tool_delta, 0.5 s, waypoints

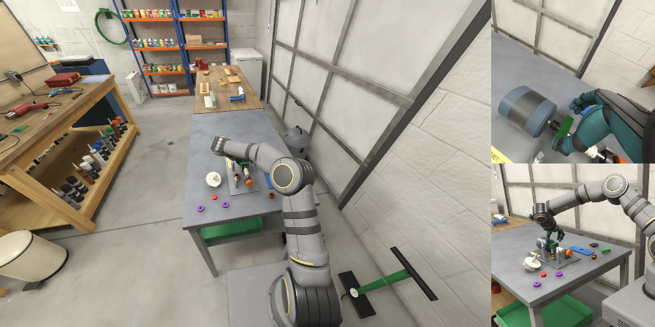R -5 548 593, -7 93 36, 98 0 20, 56, tips 13 5 104, 20 73 105, 5 74 105. Base. Camera 627, 0 69 72, 100 0 0

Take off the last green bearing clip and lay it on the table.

R493500518500500500499t500502500i500499500m500499500 B500500500
